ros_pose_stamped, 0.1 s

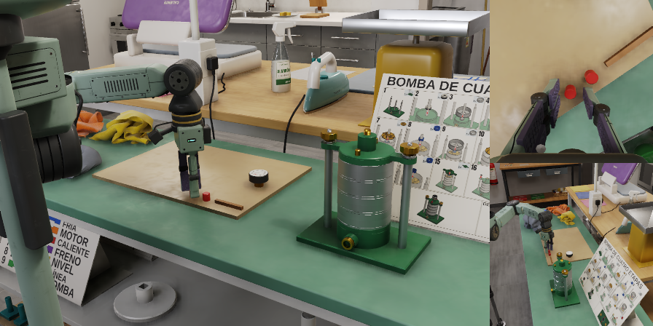R 585 11 35, 0 0 -100, -63 -77 0, 34. Base. Camera -210 -719 495, 75 55 -36, 58 -81 -4
pose: {position: {x: 0.5851, y: 0.0114, z: 0.0354}, orientation: {x: 0.942, y: -0.336, z: -0.001, w: 0.001}}
gripper: {position: 0.0344}
base: {forward: 0.0000, left: 0.0000, turn_left: 0.000}

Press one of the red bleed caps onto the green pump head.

pose: {position: {x: 0.5852, y: 0.0124, z: 0.0334}, orientation: {x: 0.942, y: -0.336, z: 0.001, w: 0.001}}
